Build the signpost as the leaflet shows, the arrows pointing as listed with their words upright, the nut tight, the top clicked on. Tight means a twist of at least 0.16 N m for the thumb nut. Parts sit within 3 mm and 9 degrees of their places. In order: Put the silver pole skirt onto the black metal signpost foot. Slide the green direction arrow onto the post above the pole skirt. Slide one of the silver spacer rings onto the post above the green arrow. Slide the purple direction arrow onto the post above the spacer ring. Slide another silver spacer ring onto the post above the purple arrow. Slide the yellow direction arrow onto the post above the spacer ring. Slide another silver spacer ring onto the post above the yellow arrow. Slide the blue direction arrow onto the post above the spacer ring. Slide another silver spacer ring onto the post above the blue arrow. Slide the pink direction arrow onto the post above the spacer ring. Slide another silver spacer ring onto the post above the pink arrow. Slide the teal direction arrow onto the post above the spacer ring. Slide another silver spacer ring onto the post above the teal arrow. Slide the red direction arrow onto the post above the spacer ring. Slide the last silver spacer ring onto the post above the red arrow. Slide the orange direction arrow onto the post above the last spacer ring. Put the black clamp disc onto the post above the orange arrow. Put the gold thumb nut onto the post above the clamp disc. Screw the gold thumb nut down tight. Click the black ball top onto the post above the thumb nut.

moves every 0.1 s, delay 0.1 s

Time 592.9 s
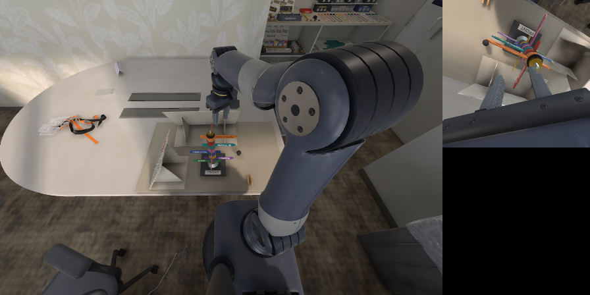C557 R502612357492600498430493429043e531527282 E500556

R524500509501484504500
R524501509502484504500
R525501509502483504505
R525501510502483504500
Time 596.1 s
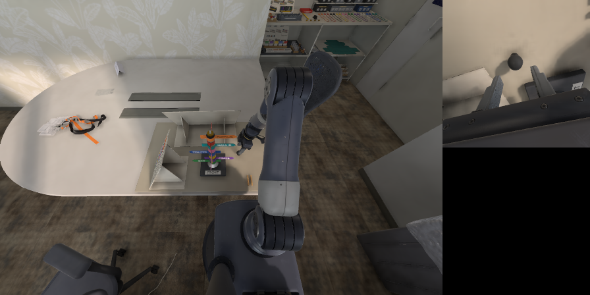C556 R529688371474597500500500400050e542557331 E500556

R501507498500501500494
R501511499
R501514499501500500492
R501516499
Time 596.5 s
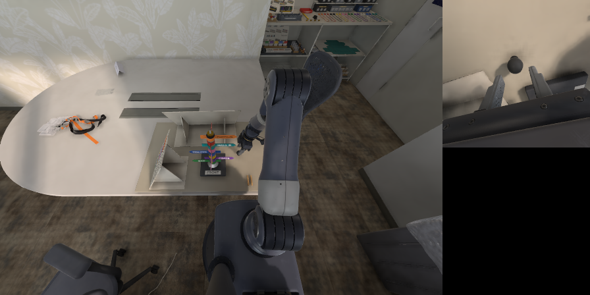C556 R529692371474597500499500400041e543560334 E500556

R501516499
R500513499
R500508499
R501504499
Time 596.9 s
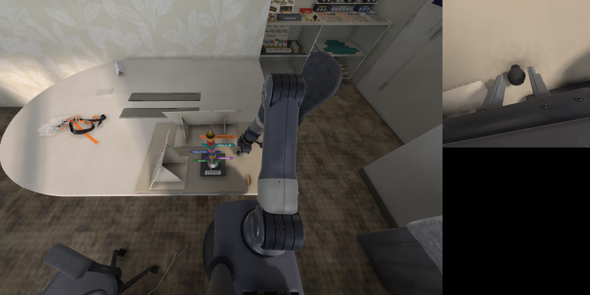C556 R529698371474597501499500400041e543564337 E500556

R501501499500500499500
hold
hold
hold
